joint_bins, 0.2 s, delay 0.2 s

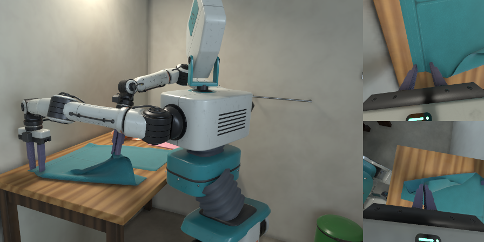R joints 114 -8 -100 85 -56 62 -26, 320 201 921, -12 31 -94, 93 37 0, 5. L joints 97 33 -114 40 -71 82 -64, 615 392 818, 0 0 -100, -93 -36 0, 42. Torso joints 262. Base. Camera -545 769 1290, 66 -71 -23, -73 -69 4

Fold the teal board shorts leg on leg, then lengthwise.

128 128 128 127 128 128 128 0 126 127 128 125 128 127 127 84 128 128 128 128
